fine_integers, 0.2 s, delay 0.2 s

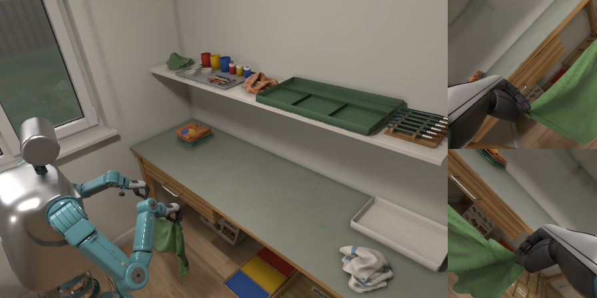R 471 -203 846, 8 1 -100, 99 7 8, 0, tips 16 45 122, 21 57 125, 3 53 123. L 471 108 813, 9 -1 -100, -99 8 -9, 0, tips 13 -50 120, 22 -50 123, 5 -56 125. Base. Camera 1 -1197 1875, 54 66 -52, 74 -67 -9
47146,-20268,84552,20986,22598,987,0,1564,4487,12209,2108,5714,12519,329,5254,12329,47054,10800,81343,-20834,22695,-1038,0,1319,-5007,12049,2161,-5012,12330,533,-5646,12457,0,0,0

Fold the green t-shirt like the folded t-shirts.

47144,-20270,84565,20987,22597,985,0,2080,7716,10286,1947,3003,11117,465,4347,11795,47058,10834,81355,-20837,22691,-1034,0,2001,-7818,10241,1912,-3115,11224,518,-4320,11790,10,2,0
